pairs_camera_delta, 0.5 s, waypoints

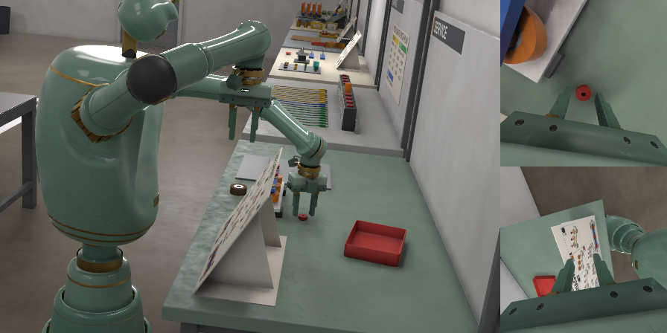R -17 -70 1545, -9 95 29, -99 -12 9, 36. L 164 139 2116, -9 95 30, 95 -1 31, 44. Base. Camera 769, 9 -95 -30

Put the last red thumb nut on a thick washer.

R: position x=+0 y=+0 z=+0 | L: position x=+0 y=+11 z=+4 rotation rx=-0.4 ry=+0.1 rz=-0.2 | base forward=+0 left=+0 turn_left=+0.0
